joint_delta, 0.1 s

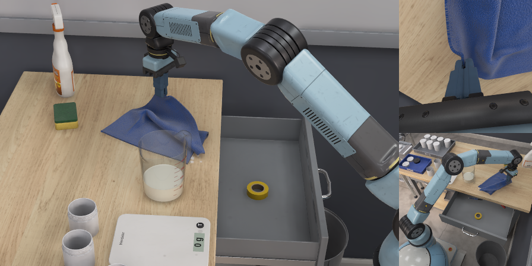R joints 23 49 -29 63 22 74 -16, 807 -500 983, -2 0 -100, 56 83 -1, 4. Camera 635 1134 1990, 3 -82 -57, -100 -5 2

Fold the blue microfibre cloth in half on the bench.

R464521475448498536626496
